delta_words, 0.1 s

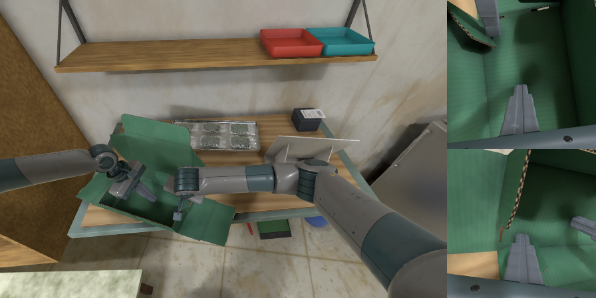R -156 679 395, -23 91 34, -91 -33 25, 0. L -277 689 399, 33 94 3, -28 13 -95, 0. Base. Head 0 46. Camera 1539, 0 72 69, 100 0 0

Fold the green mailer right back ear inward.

R left 2 away 5 tipright 1 open 1 L right 2 down 12 near 1 tipaway 0 B500500500
